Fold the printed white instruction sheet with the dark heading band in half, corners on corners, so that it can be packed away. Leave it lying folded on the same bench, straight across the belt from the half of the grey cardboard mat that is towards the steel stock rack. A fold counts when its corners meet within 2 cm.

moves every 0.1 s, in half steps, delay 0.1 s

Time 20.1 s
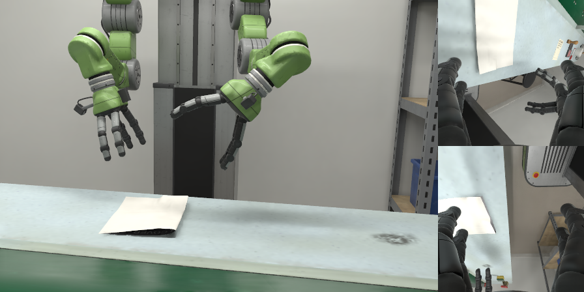C511 R445558526534594495515500599126t518426646i518574646m482574647r482426647e428517604 L493544490429570496430429496126t518574647i518426647m482426647r482574647e526502569

hold
L500498503
hold
hold
hold
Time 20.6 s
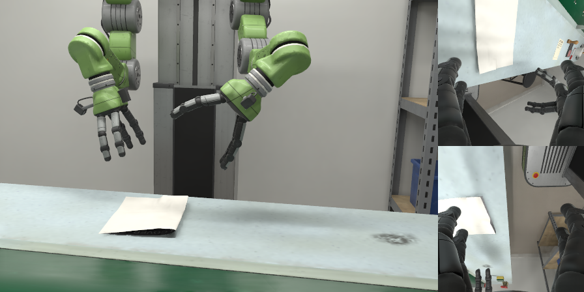C511 R445558526534594495515500599126t518426646i518574646m482574647r482426647e428517604 L493544490429571496430429496126t518574647i518426647m482426647r482574647e526502569

hold
hold
hold
hold
hold
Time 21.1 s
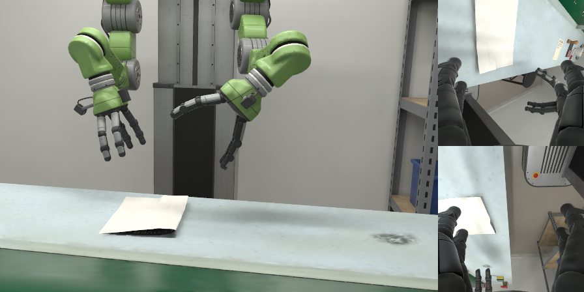C511 R445558526534594495515500599126t518426646i518574646m482574647r482426647e428517604 L493544490429571496430429496126t518574647i518426647m482426647r482574647e526502569

done
